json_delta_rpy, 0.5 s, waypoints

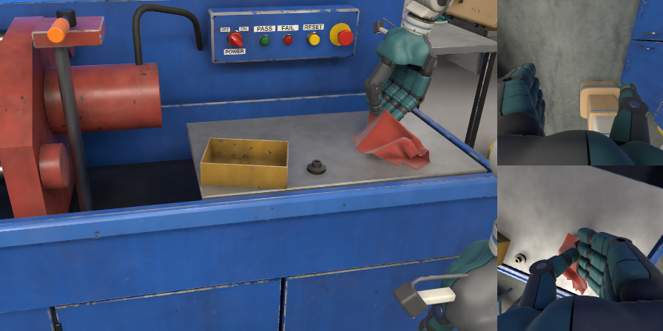R 447 -470 88, 23 -12 -97, -93 -31 -18, 0, tips 0 -14 180, 43 6 184, 14 6 184, -14 6 184, -43 6 184. L 660 242 47, 0 0 -100, 0 -100 0, 156, tips 0 97 180, 43 -93 183, 14 -93 183, -14 -93 183, -43 -93 183. Camera 968 536 495, -18 -87 -46, -98 20 1

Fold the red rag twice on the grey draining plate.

{"right": {"position": {"x": 2.3, "y": 5.3, "z": 20.0}, "rotation": {"roll": -2.1, "pitch": -5.9, "yaw": 1.4}, "thumb": {"thumb_x": 0.0, "thumb_y": 19.5, "thumb_z": -9.3}, "index": {"index_x": 0.0, "index_y": -9.0, "index_z": -4.0}, "middle": {"middle_x": 0.0, "middle_y": -9.1, "middle_z": -3.8}, "ring": {"ring_x": 0.0, "ring_y": -9.1, "ring_z": -3.8}, "little": {"little_x": 0.0, "little_y": -9.0, "little_z": -4.0}}, "left": {"position": {"x": 0.4, "y": -0.4, "z": -0.1}, "rotation": {"roll": 0.1, "pitch": 0.0, "yaw": 0.0}}}
